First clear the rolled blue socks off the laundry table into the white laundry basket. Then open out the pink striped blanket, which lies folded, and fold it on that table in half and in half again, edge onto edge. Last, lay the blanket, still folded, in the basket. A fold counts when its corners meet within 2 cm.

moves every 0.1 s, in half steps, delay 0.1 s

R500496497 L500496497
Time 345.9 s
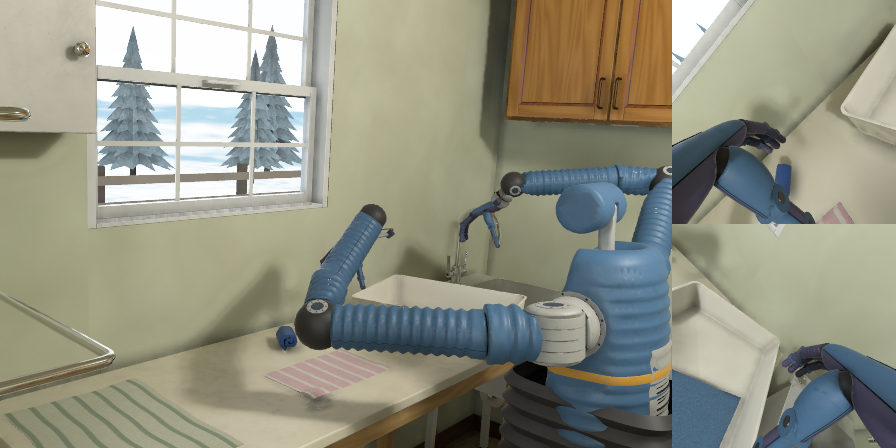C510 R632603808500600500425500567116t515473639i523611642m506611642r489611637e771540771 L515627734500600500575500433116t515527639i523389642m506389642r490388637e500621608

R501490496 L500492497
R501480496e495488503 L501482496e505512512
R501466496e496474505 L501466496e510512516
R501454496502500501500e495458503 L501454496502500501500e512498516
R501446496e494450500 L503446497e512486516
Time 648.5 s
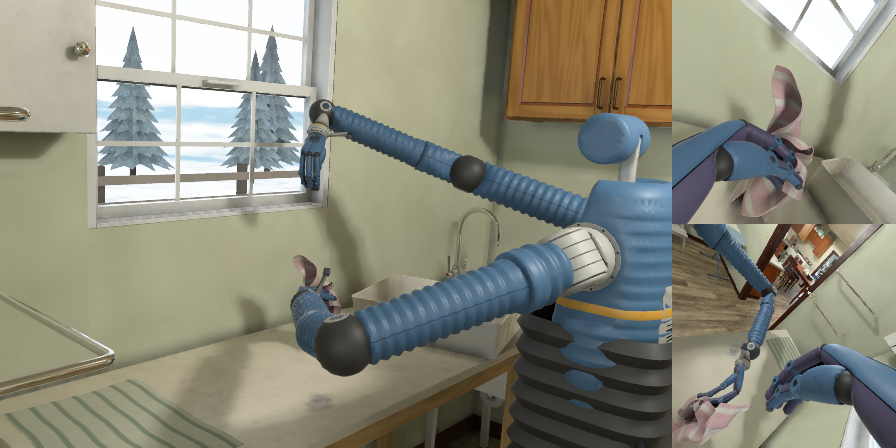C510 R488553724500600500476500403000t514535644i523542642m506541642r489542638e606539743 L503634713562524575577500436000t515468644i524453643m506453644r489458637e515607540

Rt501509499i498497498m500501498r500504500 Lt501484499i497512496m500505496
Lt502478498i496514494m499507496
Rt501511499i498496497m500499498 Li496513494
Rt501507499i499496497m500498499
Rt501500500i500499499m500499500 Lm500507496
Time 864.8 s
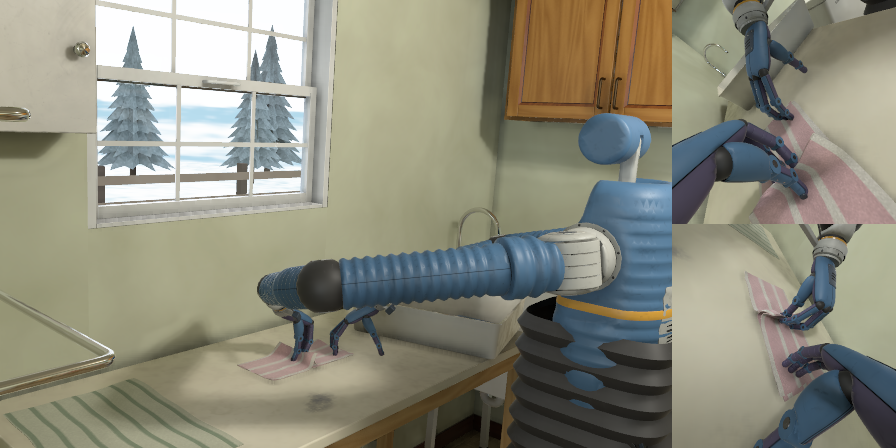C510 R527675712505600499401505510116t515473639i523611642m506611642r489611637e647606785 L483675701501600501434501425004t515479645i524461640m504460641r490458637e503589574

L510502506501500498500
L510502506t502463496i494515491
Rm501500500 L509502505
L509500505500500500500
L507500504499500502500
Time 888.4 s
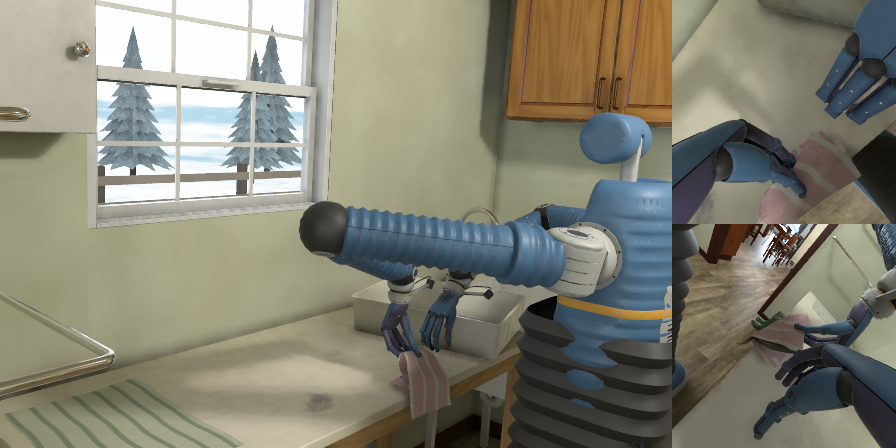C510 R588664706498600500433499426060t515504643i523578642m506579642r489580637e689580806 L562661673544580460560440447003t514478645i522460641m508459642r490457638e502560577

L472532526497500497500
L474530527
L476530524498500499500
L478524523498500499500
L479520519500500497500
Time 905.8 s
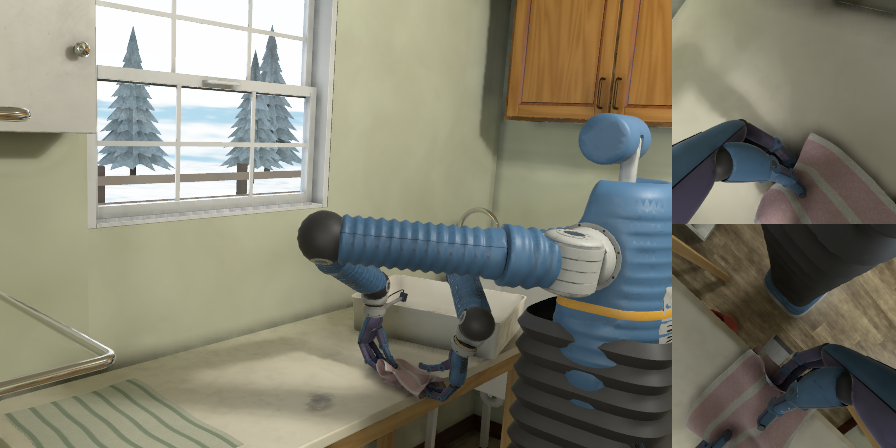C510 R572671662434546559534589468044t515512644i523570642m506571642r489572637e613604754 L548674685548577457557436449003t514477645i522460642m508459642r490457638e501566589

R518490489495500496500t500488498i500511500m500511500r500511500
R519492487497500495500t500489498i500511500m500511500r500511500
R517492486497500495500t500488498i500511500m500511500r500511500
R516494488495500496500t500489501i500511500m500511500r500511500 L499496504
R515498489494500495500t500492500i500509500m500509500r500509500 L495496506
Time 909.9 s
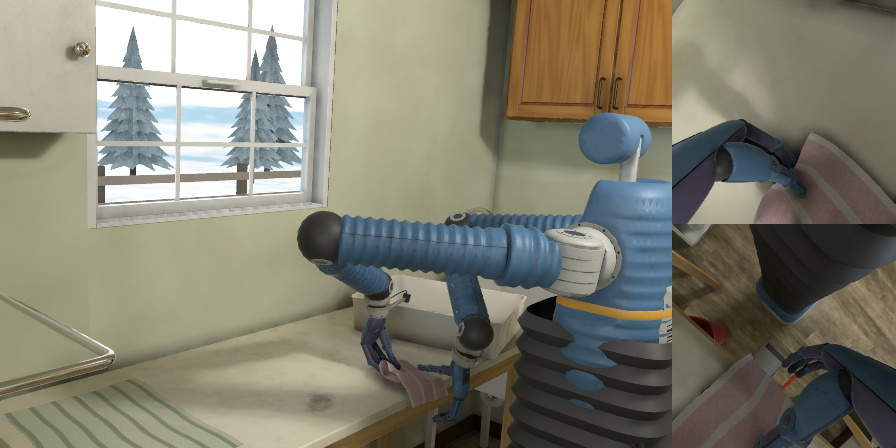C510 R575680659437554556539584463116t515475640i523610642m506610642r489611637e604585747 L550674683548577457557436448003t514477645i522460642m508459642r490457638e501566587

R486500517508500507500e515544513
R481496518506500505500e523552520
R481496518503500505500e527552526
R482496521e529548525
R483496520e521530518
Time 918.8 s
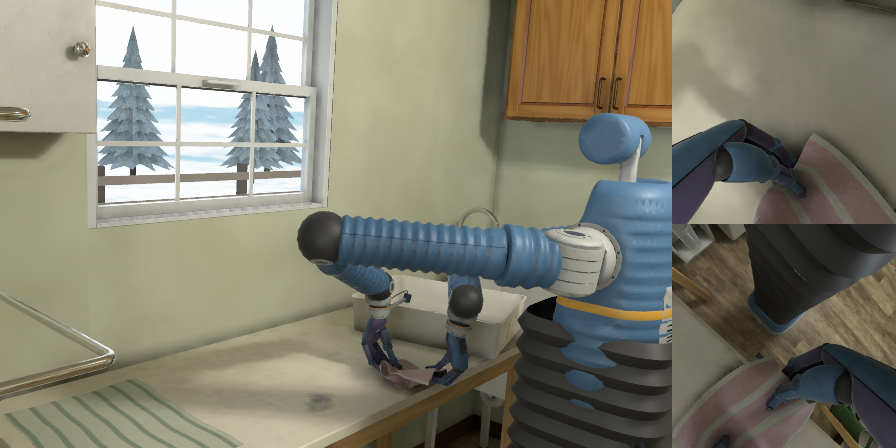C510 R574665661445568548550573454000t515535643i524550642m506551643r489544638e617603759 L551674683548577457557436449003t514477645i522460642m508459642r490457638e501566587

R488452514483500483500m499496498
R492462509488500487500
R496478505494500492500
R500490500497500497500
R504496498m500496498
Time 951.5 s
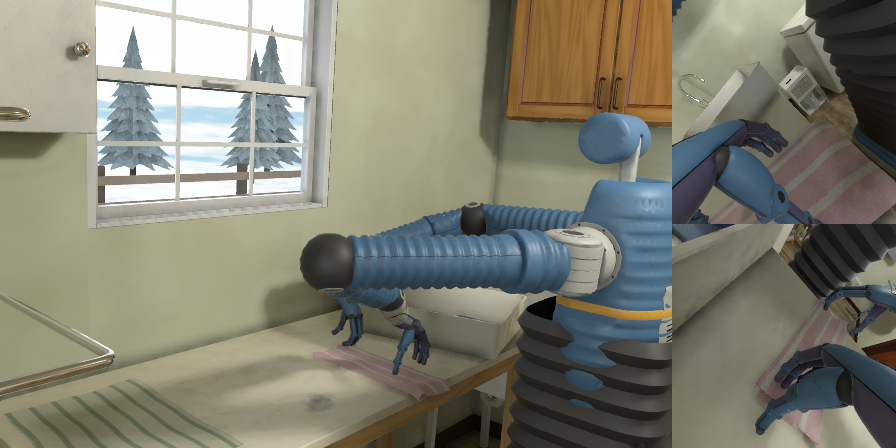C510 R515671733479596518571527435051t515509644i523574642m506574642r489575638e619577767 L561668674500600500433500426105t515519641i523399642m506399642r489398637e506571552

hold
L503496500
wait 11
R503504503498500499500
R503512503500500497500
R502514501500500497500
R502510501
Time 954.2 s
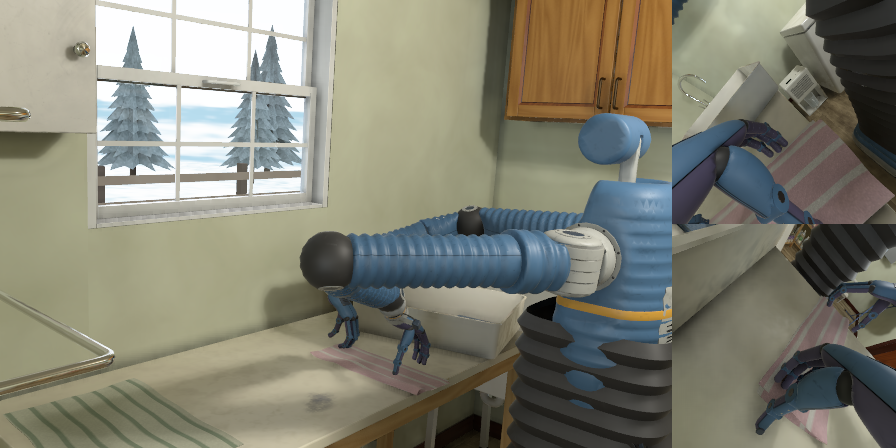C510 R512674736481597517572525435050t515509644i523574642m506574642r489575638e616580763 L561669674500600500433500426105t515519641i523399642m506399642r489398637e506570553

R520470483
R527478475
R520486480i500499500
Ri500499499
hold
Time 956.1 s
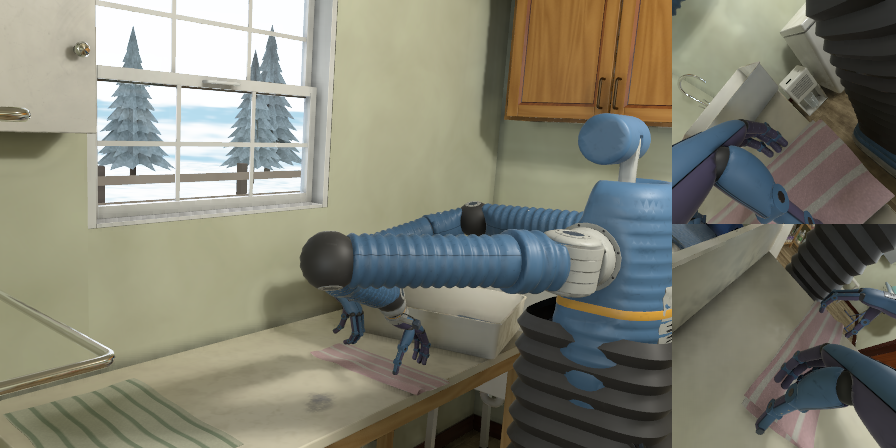C510 R515669732481597517572526435050t515509644i523574642m506574642r489575638e619577767 L561668674500600500433500426105t515519641i523399642m506399642r489398637e506570553

L539504494491500508500
L549506492488500511500
R503498503 L550506491488500511500
R496504510 L542506491492500509500
R490510518e484512481 L532508493493500508500
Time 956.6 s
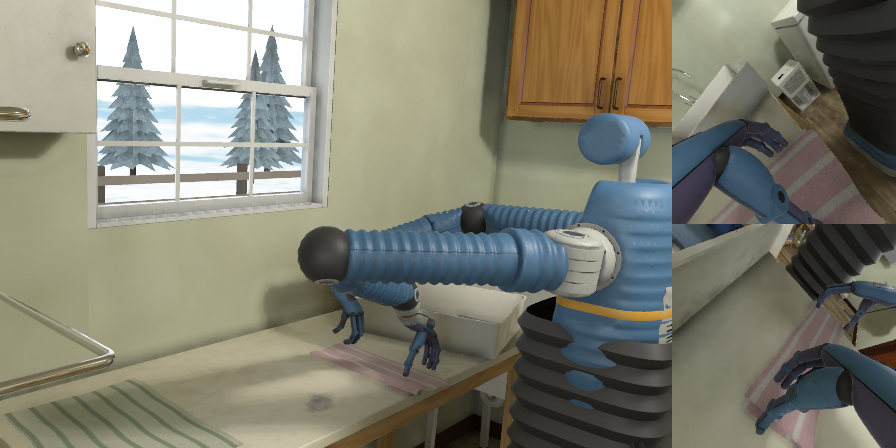C510 R515669732481597517572526435050t515509644i523574642m506574642r489575638e619577767 L569670672493600493433490426105t515519641i523399642m506399642r489398637e504569561

R489512519 L520510496
R491510519 L510512498
R495514512 L506516500
R499512504 L506514500
R499506504 L504508498
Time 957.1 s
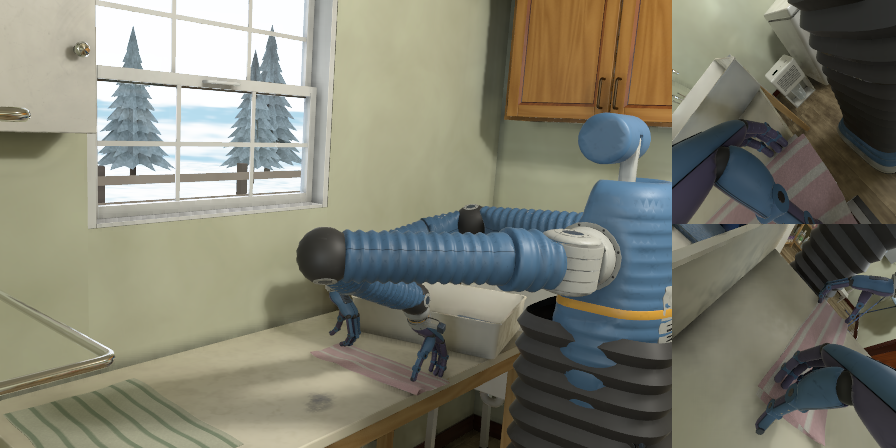C510 R512673737481597517572526435050t515509644i523574642m506574642r489575638e617579764 L573674671490599490434486426105t515519641i523399642m506399642r489398637e503571566

R498500506
R495498506 Li501498500
R493498508 Lm500498501
R492498509 L503504500
R493498508i500500501
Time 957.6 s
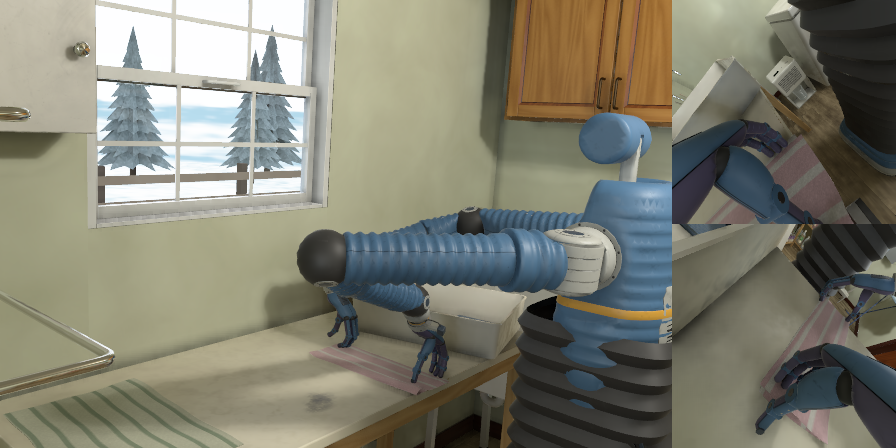C510 R511674738481597517572526435051t515509644i523574642m506574642r489575638e616581763 L573674671491599491434488426104t515519641i523400642m506400642r489398637e503572565

R495498506 Li501497500m500497501
R495498506
R496500505
hold
Lm500496501
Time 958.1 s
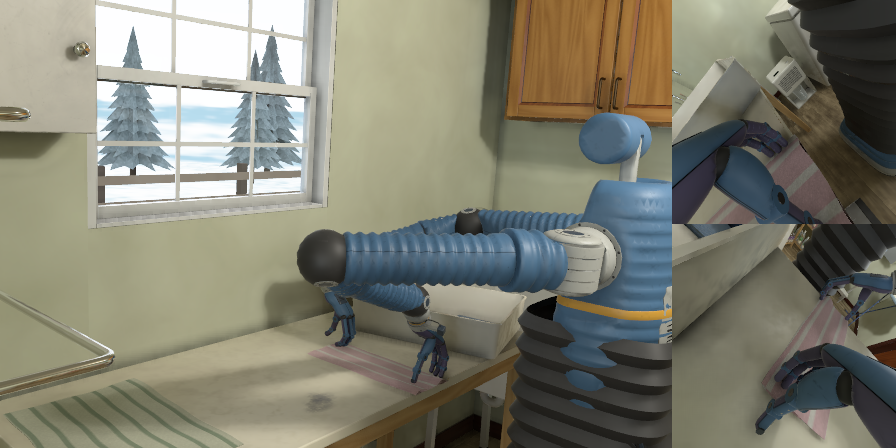C510 R509674739481597517572525435051t515509644i523575643m506574642r489575638e614582761 L573674671491599491434488426104t515519641i523399642m506400642r489398637e503572565

R502500501i499497500
Li501497500
R500500503 Lm501496501
R497500503
R496498505i500498499 L503498500
L503486500i501497500m500495500e498484509
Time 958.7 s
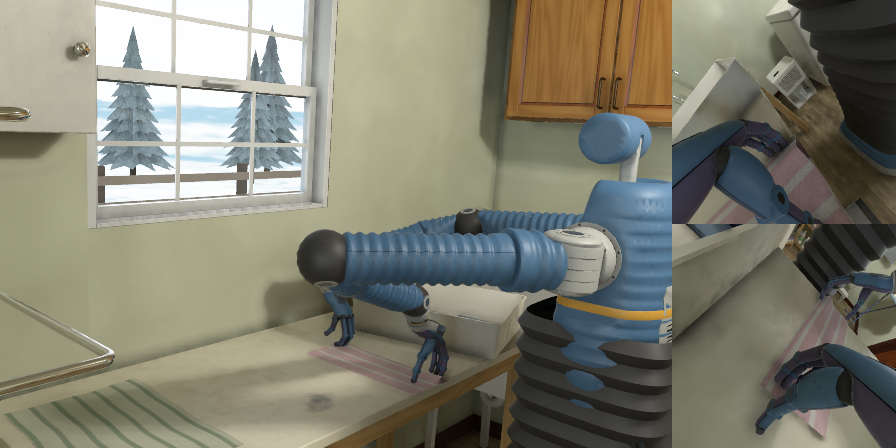C510 R508674740481597517572525435050t515509644i522574643m506574642r489575638e614582761 L573674671491599491434488426105t515519641i523399642m506399642r489398637e503572565

Re491502489 L496478502497500500500m500496500
L485478505501500498500i499501500m500500499
Ri501501501 L471484509507500495500i499502500m500503500
L457494513509500492500
R504490498i500502500 L454500513511500491500m500502500
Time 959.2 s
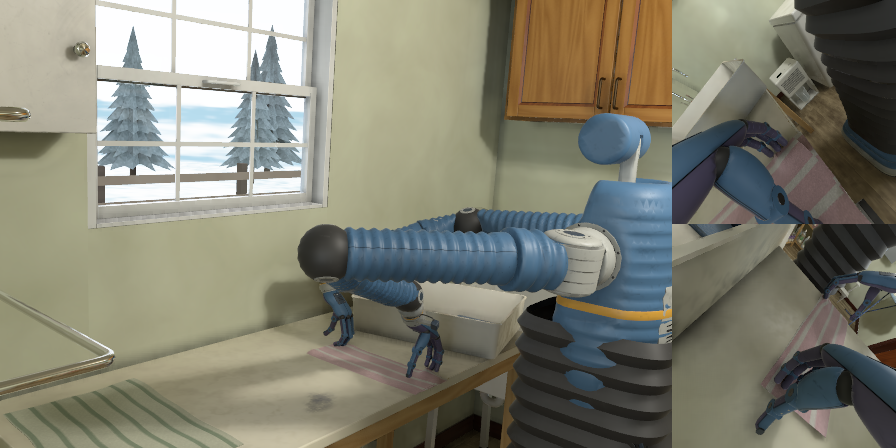C510 R508674740481597517572526435050t515509644i523572642m506574642r489575638e614581760 L569671673494600493434491426107t515519641i523398642m506397642r489398637e504569562

R506478500i500502500m500501500 L463504513509500492500i500501500
R511470494 L475510510508500494500m500501500
R522468484 L484516510504500495500
R528474474 L492514506503500497500
R531476474e503486508
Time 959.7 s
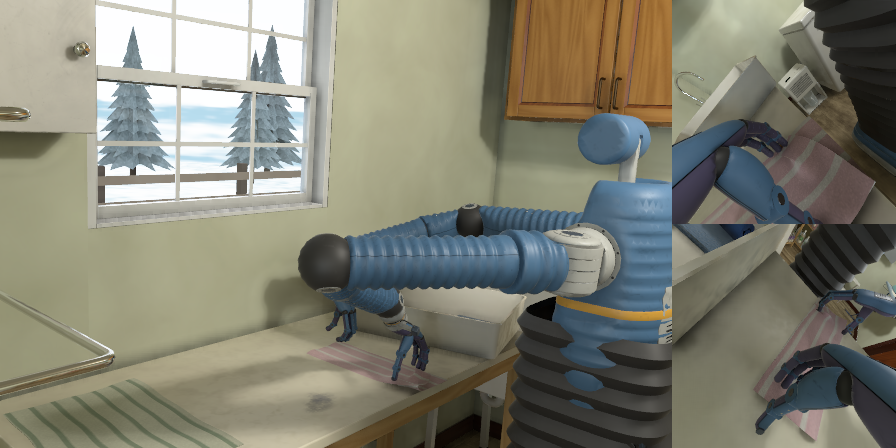C510 R510669738481597517572526435051t515509644i523574642m506574642r489575638e616578763 L560674676500600500433500426106t515519641i523399642m506398642r489398637e505572556

R524482478
R513488488
hold
hold
hold
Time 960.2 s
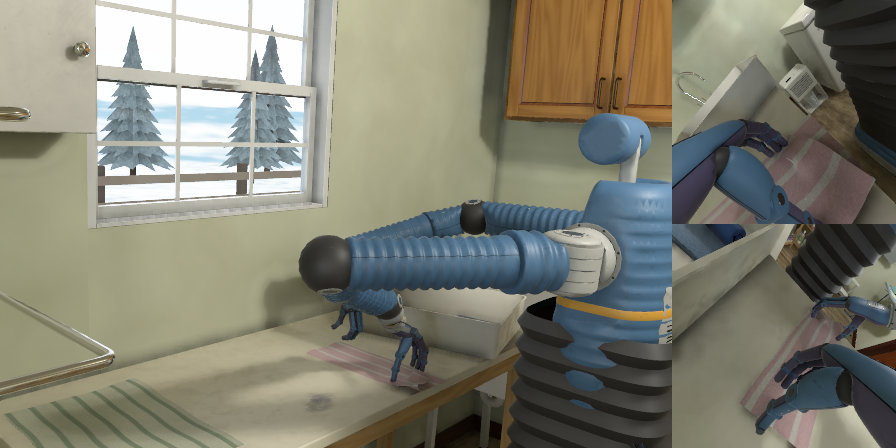C510 R514666734481597517572526435051t515509644i523574642m506575642r489575638e618575766 L560674676500600500433501426106t515519641i523399642m506398642r489398637e505573556

L515496495496500505500
L528494490493500508500e496488517
L532494488493500508500e496486520
L532496488493500505500
L530496486
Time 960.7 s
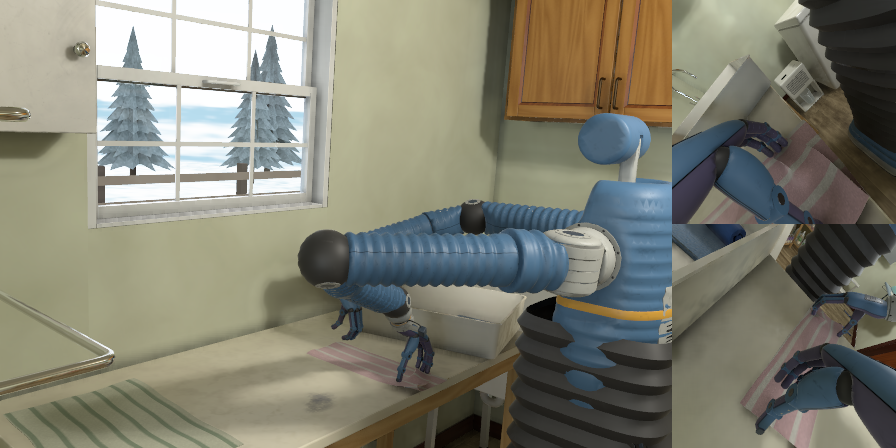C510 R514666734481597517572526435051t515509644i523574642m506575642r489575638e618575766 L565674674496600496433495426106t515519641i523399642m506398642r489398637e504571558

L530498484497500503500
L527498484
L525498487
L522498487
L519500490
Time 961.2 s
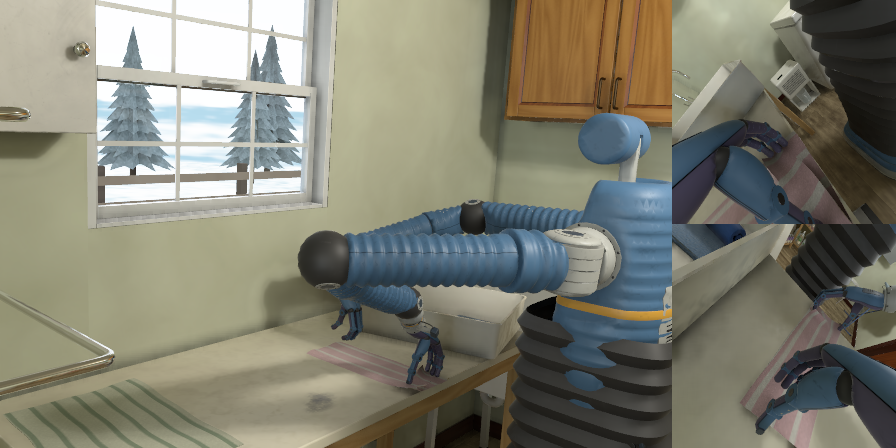C510 R514666734481597517572526435051t515509644i523574642m506575642r489575638e618575766 L571674670495600495433493426106t515519641i523399642m506398642r489398637e504571559

L514500493
hold
hold
hold
R496512507 L504476501496500502500
R488526514 L505456504492500506500e497468519
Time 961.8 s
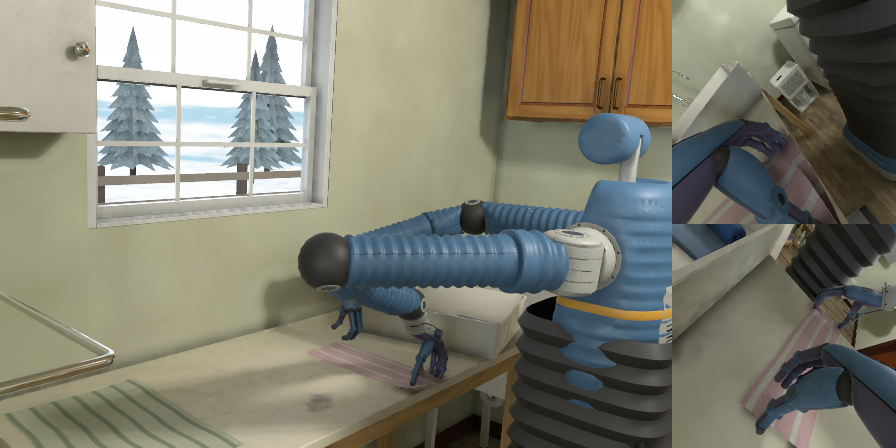C510 R514666734481597517572526435051t515509644i523574642m506575642r489575638e618575766 L573674669495600495433493426106t515519641i523399642m506398642r489398637e504572558

R488528514 L494452513491500508500
R492520509 L478462523492500506500
R499516504 L461476533
R503514500 L450486539497500503500
R503508500 L446492541497500503500e496488526
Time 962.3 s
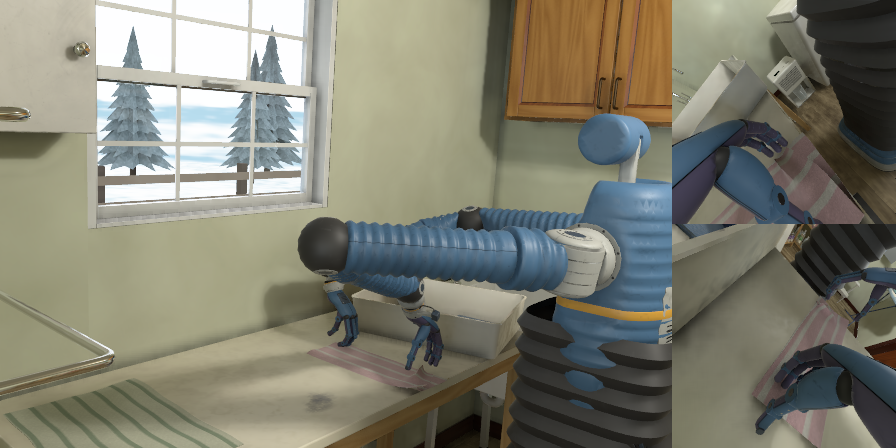C510 R511673737481597517572526435051t515509644i523574642m506575642r489575638e616581763 L568666673491599489434485427106t515519641i523399642m506398642r489398637e503565563

L448494539497500503500
Rm500500501 L460508531
L473526519
Ri500501501 L488530508
L498528499
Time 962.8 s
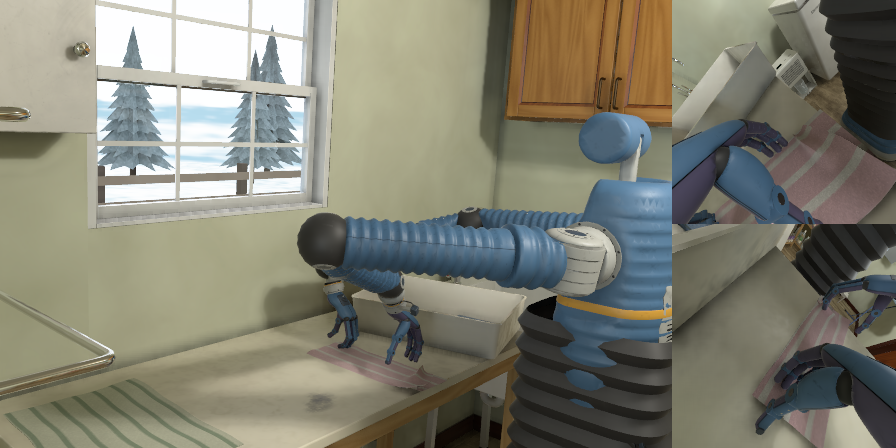C510 R511674736481597517572525435050t515509644i523573642m506573642r489575638e616581763 L555668681489599487434483427106t515519641i523399642m506398642r489398637e503564569

Ri500502501 L509520492
Rm500501501 L515512489
L520504486e500498497
L524500481e501496496
Ri500503501m500502500 L525496480e502504491
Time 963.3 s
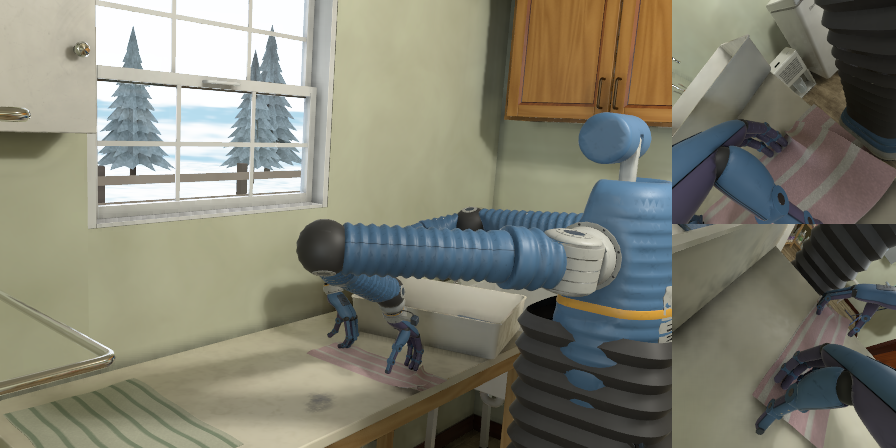C510 R511674736481597517572525435050t515509644i523573642m506573642r489575638e616581763 L557673679489599487434483427106t515519641i523399642m506398642r489398637e503567569

L527498478499500502500e500508487
L527496478
L528498480
Ri500501501 L531500477
Rm500499500 L528500477i503500500
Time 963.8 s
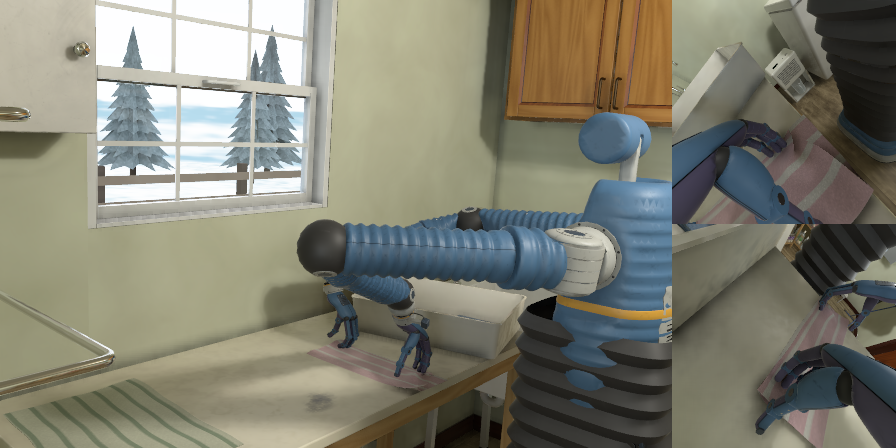C510 R511674736481597517572525435052t515509644i523575642m506575642r489575638e616581763 L563673674488599487435483426105t515519641i521399642m506398642r489398637e503567566

Ri500500501 L528500477
L528500477i502500500
L528500477i500499500
L524498481i499500500e501500496
L516498490i499500500
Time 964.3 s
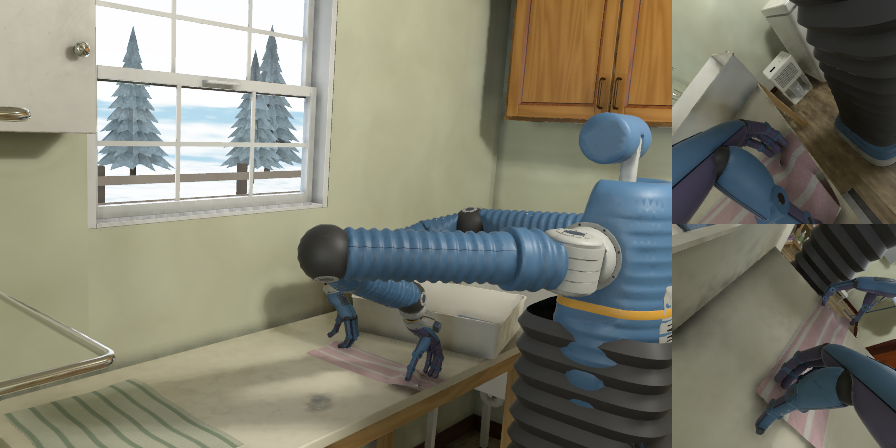C510 R511674736481597517572525435051t515509644i523574642m506574642r489575638e616581763 L570673668488599487434483427105t515519641i524399642m506399642r489398637e503569562

hold
hold
Ri501501501
hold
L504486498503500497500
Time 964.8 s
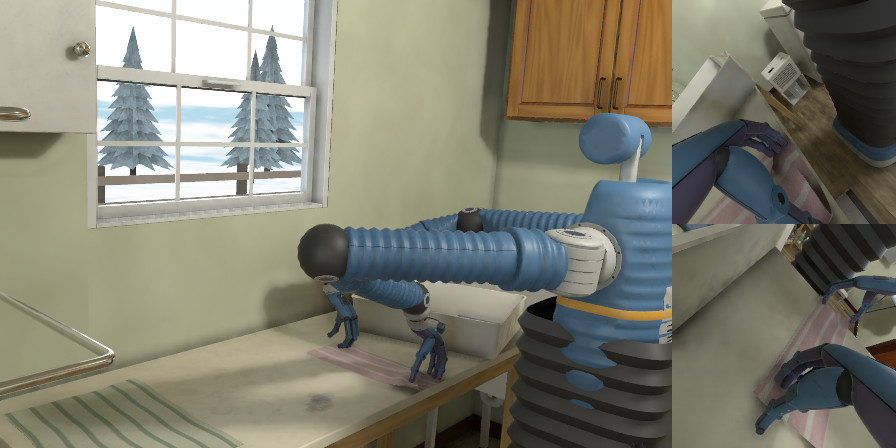C510 R511674736481597517572525435050t515509644i523574642m506574642r489575638e616581763 L571673667488598487434482427106t515519641i523399642m506398642r489398637e503569563

L505466497508500494500
L510458504512500489500
L520466517515500486500
R503502503 L531480535517500483500
L539488550521500481500e497522516
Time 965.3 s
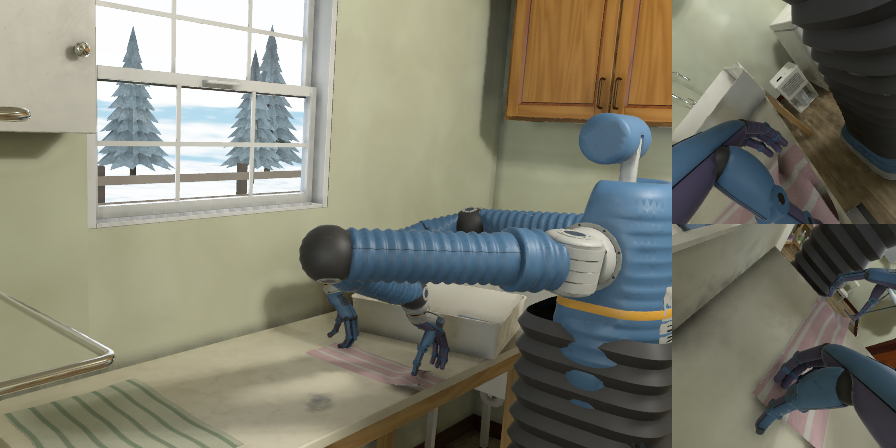C510 R511674736481597517572525435050t515509644i523573642m506574642r489575638e616581763 L574666668496600495433493426106t515519641i523399642m506398642r489398637e505568556

Ri500502501e492502491 L539496552521500481500e495522524
L533502547519500484500
Ri500503501 L526506541515498486500
L524516534513498488500
Ri500503500 L517520526509500492500
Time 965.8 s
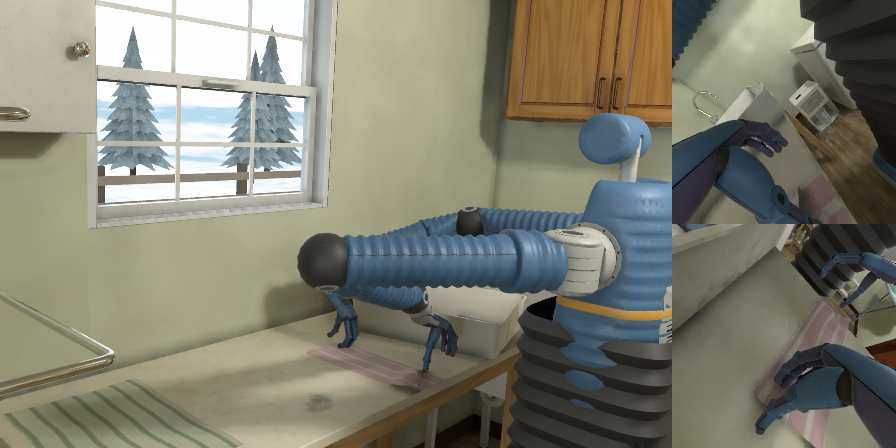C510 R511674736481597517572525435050t515509644i523573643m506574642r489575638e615580763 L582666682510599511434515426106t515519641i523399642m506398642r489398637e504574562

L510520516
L505520507
L504518501
L507514498
L514506496
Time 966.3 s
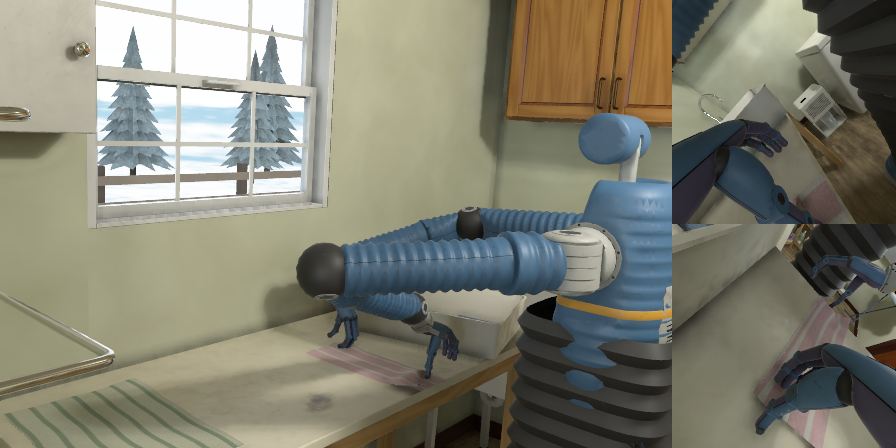C510 R511674736481597517572525435050t515509644i523574642m506574642r489575638e615580763 L584672686514598515435520427106t515519641i523399642m506398642r489398637e503579566

Ri501503501 L518500494
L521498491e500504500
L521498491e498500499
Rm500501500 L521498491t501499500
L518498494t502499501
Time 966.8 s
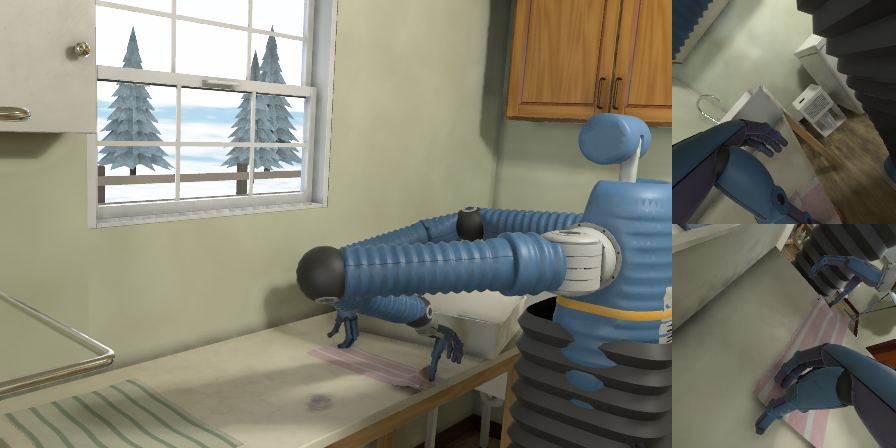C510 R511674736481597517572525435050t515509644i523573642m506574642r489575638e615581763 L588673684514598515435520427106t514519641i523399642m506398642r489398637e503580566

hold
hold
Ri500504502m500500501
Lt501499500
hold
hold
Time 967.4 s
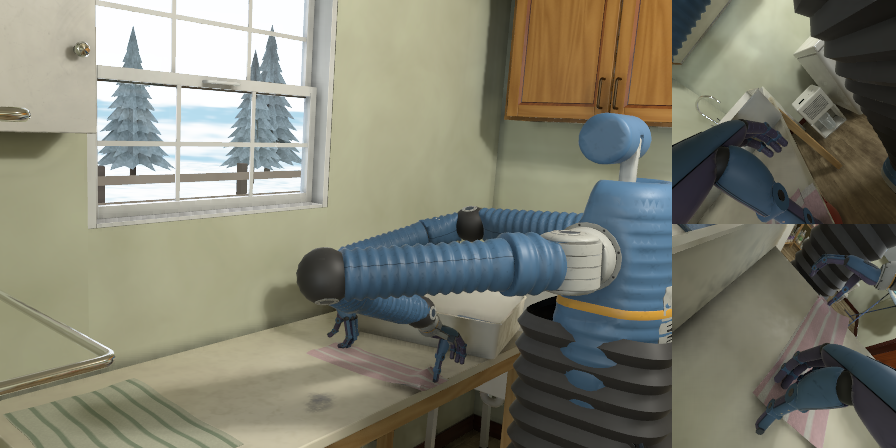C510 R511674736481597517572525435050t515509644i523574643m506574643r489575638e615580763 L589673683514598515435520427105t515519642i523399642m506398642r489398637e503581566

Ri501504501
hold
Lt502499500
hold
Rm500501500 L505484504
Ri500504500 L506468508t501499500
Rm500501499 L512468526t499500500
L517482541
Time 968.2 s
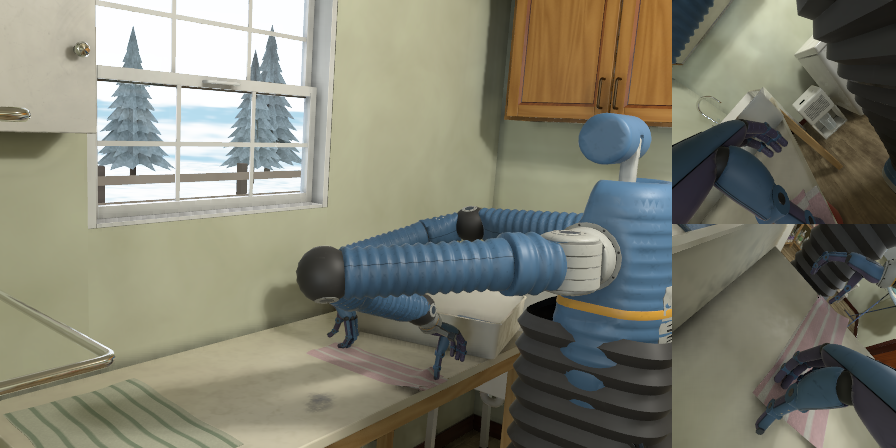C510 R511674736481597517572525435051t515509644i523574643m506574642r489575638e615580763 L590670684514598515435520427104t517518641i523399642m506398642r489398637e503580566

L517496544
Ri501504501 L513502537
Rm500500501 L507510522
L503516508
L500518503e499504507
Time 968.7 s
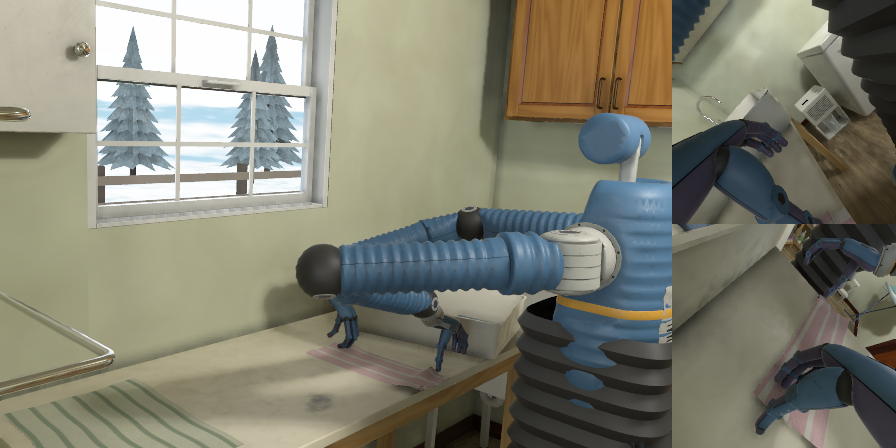C510 R511674736481597517572525435051t515509644i523574642m506575642r489575638e615580763 L592669693514598515435520427105t515518641i523399642m506398642r489398637e502582576

L502516501
L507510495
L512502489
L515498486
L516500485t501501500
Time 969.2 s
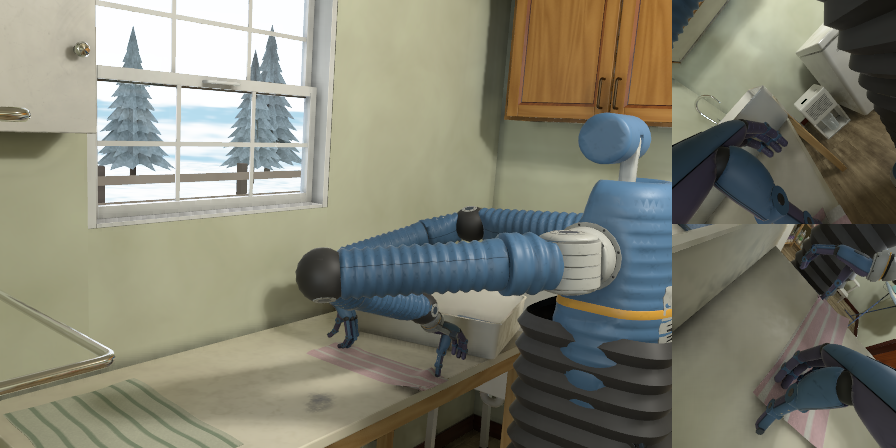C510 R511674736481597517572525435051t515509644i523574642m506574642r489575638e615580763 L593673692514598515435520427105t514518641i523399642m506398642r489398637e502584577

L516500485
Ri501504502 L516498485
L512498489
hold
hold
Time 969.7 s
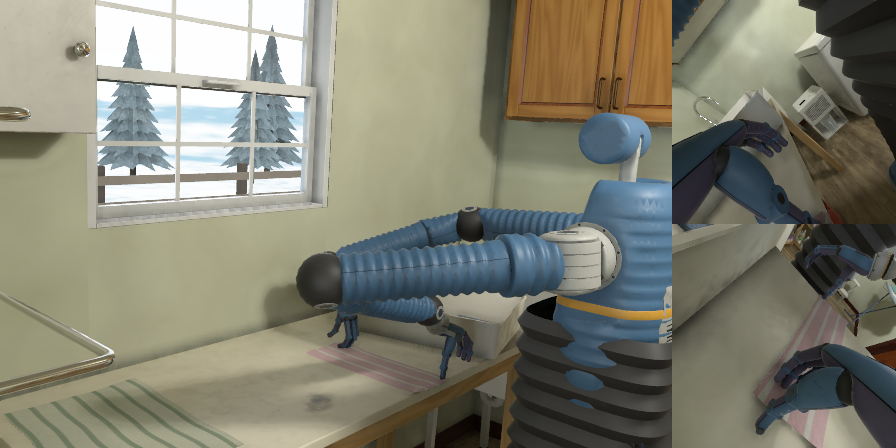C510 R511674736481597517572525435051t515509644i523574642m506574642r489575638e615580763 L595673689514598515435520427106t515519641i523399642m506398642r489398637e503586574

hold
Lt502500500
Ri500505501
L504500501
Lt501499500
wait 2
L506496500t501499501
L506482500
Ri501505501 L503466500
Ri501505500m500500499 L494460498t499500500
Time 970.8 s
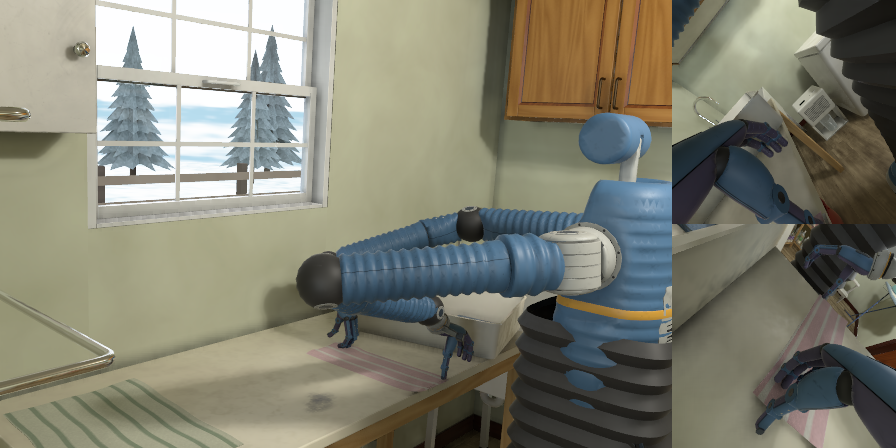C510 R511674736481597517572525435051t515509644i523574642m506574642r489575638e615580763 L596672689514598515435520427105t516519642i523399642m506398642r489398637e503586574

R503500500 L484466491499500502500
R503488500 L462480483496500505500
R504472501 L444492476492500506500e503456466
R508462497i500501501m500500501 L434498472491500508500e506460463
R513460491i499496500 L433500471489500509500e506466460
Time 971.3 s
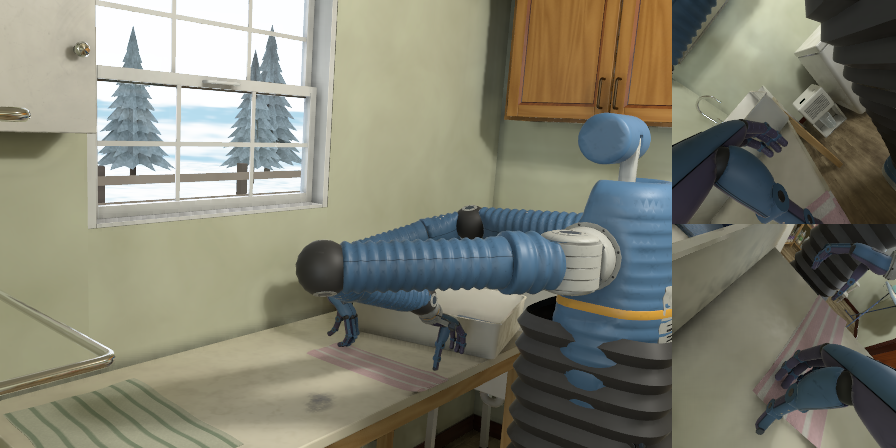C510 R511672736481597517572526435053t515509644i524578642m506574641r489575638e616579763 L587666685511599512434517426105t515519642i523399642m506398642r489398637e503576567

R522464484 L434502469489500509500
R523466483 L436502473489500509500
R515478489 L442506481491500508500
Ri500499500 L450512488493500508500
R503498500 L457516495495500506500
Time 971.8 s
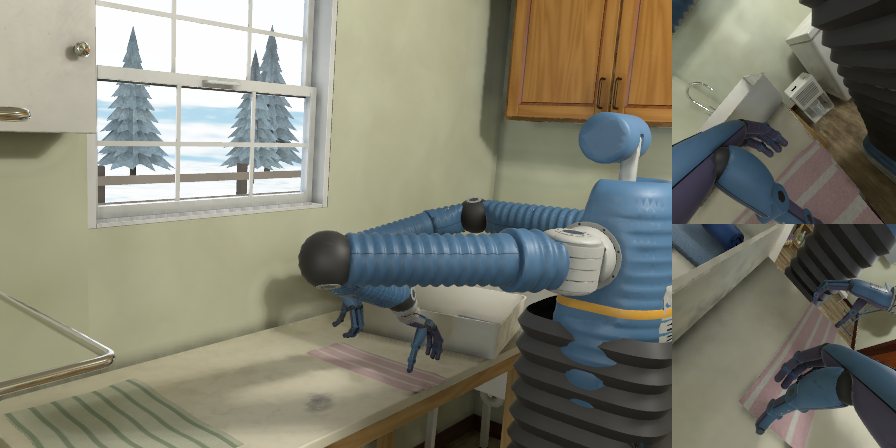C510 R515664733480597517572526435051t515509644i523575642m506574642r489575638e619574767 L571667678505600505433506426105t515519642i523399642m506398642r489398637e505571557

L466516500495500506500
L480508501
hold
hold
hold
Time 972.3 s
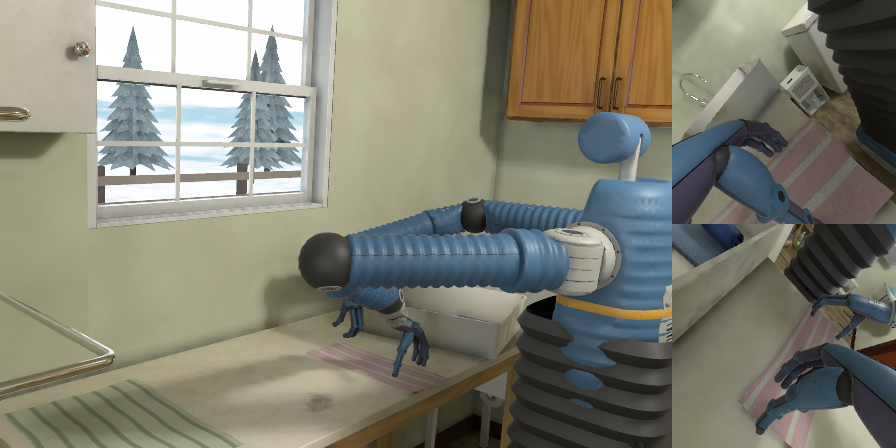C510 R515664733481597517572526435051t515509644i523574642m506574642r489575638e619574767 L561671677501600501433501426105t515519642i523399642m506398642r489398637e505571556

hold
L503514500e498504509
L503528500e497508513
L506528500
L508518497
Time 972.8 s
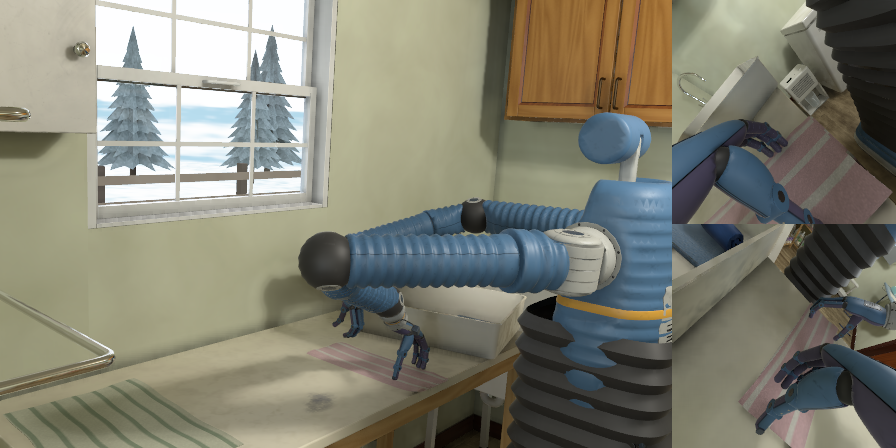C510 R515664733481597517572526435051t515509644i523574642m506574642r489575638e619574767 L561674677501600501433501425105t515519642i523399642m506398642r489398637e505572557

L513506488
L520502477
L524502473
L522502471t501499500
L524502473
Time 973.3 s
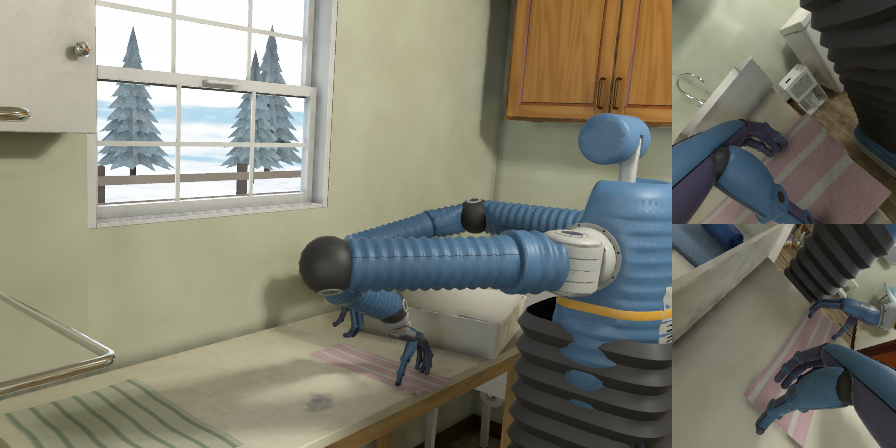C510 R515664733481597517572526435051t515509644i523574642m506574642r489575638e619574767 L564676674501600501433501425106t514519641i523399642m506398642r489398637e505573555

L521502476
L514502483
L508500494t502499500
L505482497
L504464498i500500501m501501501e501482493
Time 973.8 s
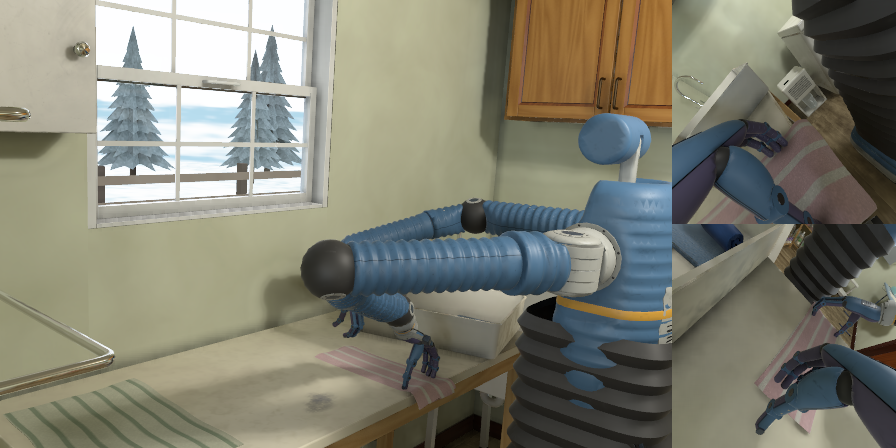C510 R515664733481597517572526435051t515509644i523574642m506574642r489575638e619574767 L567676669501600501433501425105t514519641i523399642m506398642r489398637e506574551

L500450497e503474487
L498450496t499501500
L498466496i500500499m499500499
Li500500499
hold
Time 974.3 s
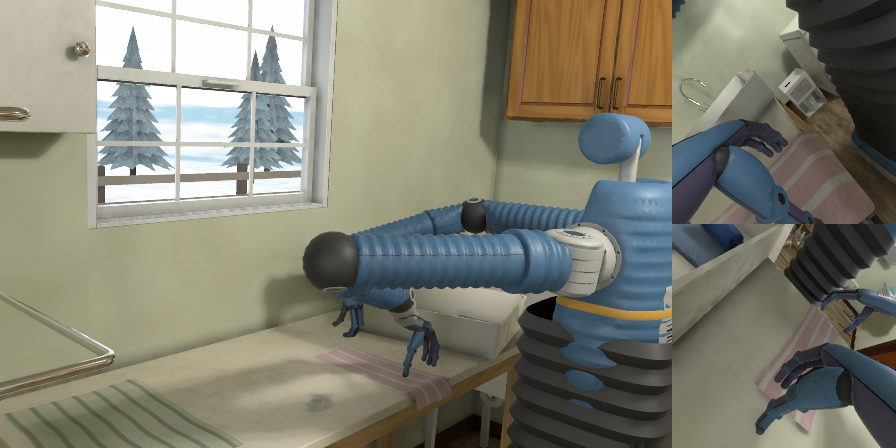C510 R515664733481597517572526435051t515509644i523574642m506574642r489575638e619574767 L567667668500600501433501425105t515519641i523399643m507399642r489398637e507569547

hold
hold
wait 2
L503496500
hold
hold
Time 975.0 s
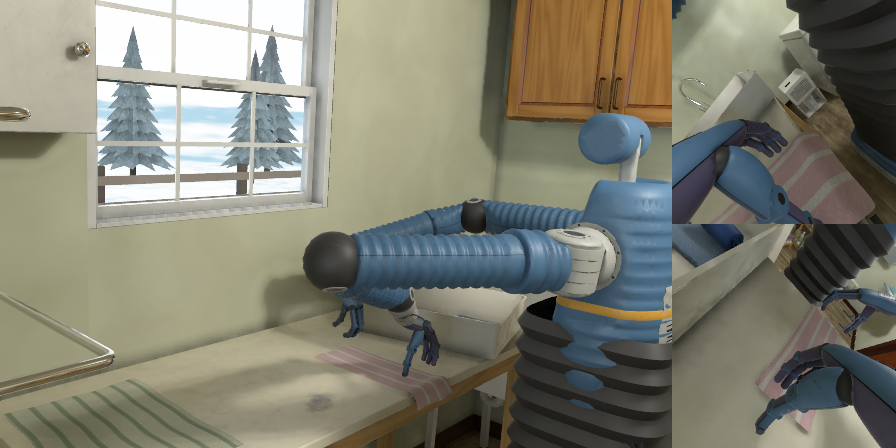C510 R515664733481597517572526435051t515509644i523574642m506574642r489575638e619574767 L567666668501600501433501425105t515519641i523398642m506399642r489398637e507569547

hold
Rt500496500i500504500m500503500r500503500 L481492479t500496500i500504500m500504500r500504500
R507494498t500493499i500507500m500507500r500507500 L459490456t500493501i500508500m500507500r500508500
R520484483502500501500t500490499i500510500m500510500r500510500e503490503 L445488439t500493502i500511500m500510500r500511500
R535472469505500504500t500489498i500511500m500511500r500511500e512478513 L439490434t500489500i500511500m500511500r500511500
R548462457505500507500t500489498i500511500m500511500r500511500e520466520 L436490434497500500500t500492500i500511501m500511501r500511500e523508449
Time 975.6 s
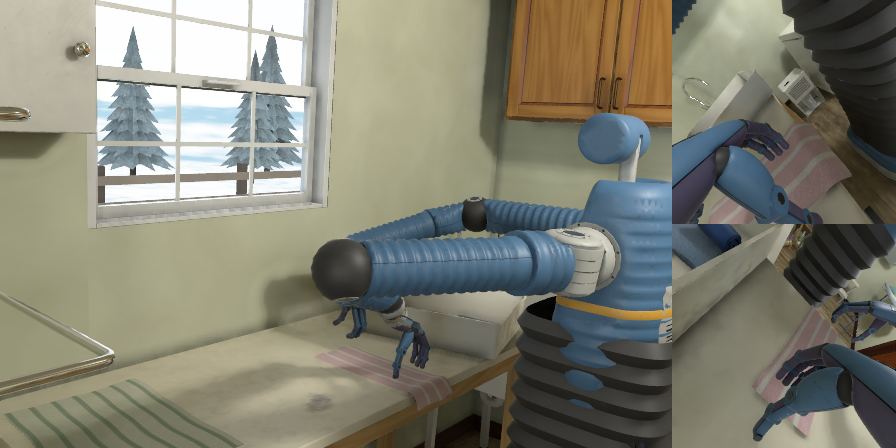C510 R517662731480596518572527436067t515501643i523582643m506582642r489583638e620573768 L557665658501600501433501426090t515512643i523408642m506407642r489408637e512570534

R557458449505500507500t500490501i500511500m500511500r500511500e523464522 L437492435i500511500m500511500r500511500e538506422
R559456448505500507500t500489499i500511499m500511499r500511500e521460518 L440490438t500496500i500511500m500511500r500511500e544512422
R561462445505500507500t501493500i500511500m500511500r500511500e518466513 L446494440t500494499i500511500m500511500r500511500e545512433
R561460442505500507500t500488497i500511500m500511500r500511500e513464509 L457492455t500491499i500505500m500505500r500505500
R561466439506500505500t500488497i500511500m500511500r500511500e512466505 L470494471t500493501i500505500m500505500r500504500
